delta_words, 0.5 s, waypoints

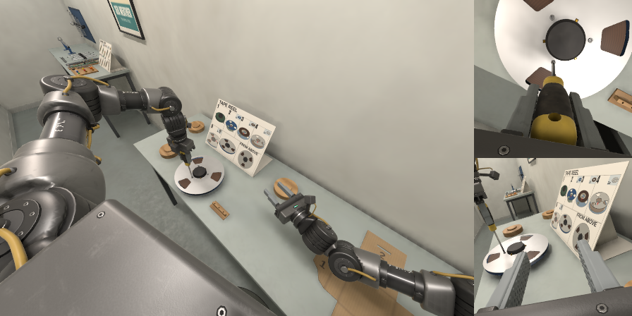R 139 537 355, -50 9 86, 87 0 50, 55. L -238 565 539, 0 100 0, 87 0 -49, 33. Base. Head 30 46. Camera 748, 0 72 69, 100 0 0

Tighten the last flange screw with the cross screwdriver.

R right 0 tipaway 0 L up 5 tipaway 0 close 32 B500500500
